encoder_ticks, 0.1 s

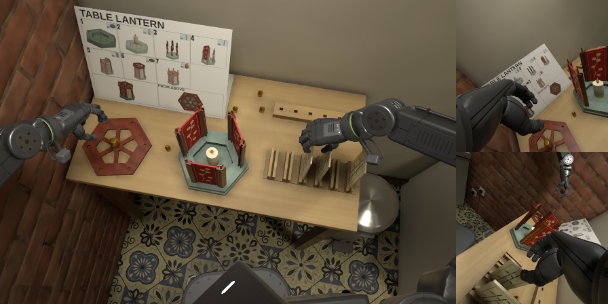R joints 86 64 -112 105 115 -39 -58, 448 -217 211, 0 0 -100, 19 98 0, 24, tips 13 21 104, 18 58 105, 3 58 105, -11 58 102, -23 60 91. L joints 85 72 -107 98 112 -25 -17, 532 298 260, 3 -27 -96, -88 45 -15, 30, tips 12 -18 105, 20 -60 105, 6 -61 105, -8 -34 55, -18 -33 50. Torso joints 877. Base. Camera 151 25 1063, 34 -3 -94, -9 -100 0
3024,2777,770,3242,3354,1610,1394,24,13,21,104,18,58,105,3,58,105,-11,58,102,-23,60,91,3020,2872,832,3161,3327,1765,1854,30,12,-18,105,20,-60,105,6,-61,105,-8,-34,55,-18,-33,50,877,0,0,2048

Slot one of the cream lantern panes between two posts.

3011,2771,769,3233,3355,1619,1384,24,13,21,104,18,58,105,3,57,105,-11,58,102,-23,60,91,3020,2872,832,3160,3327,1765,1854,29,12,-19,105,20,-60,105,6,-61,105,-8,-33,55,-18,-33,50,877,0,0,2048
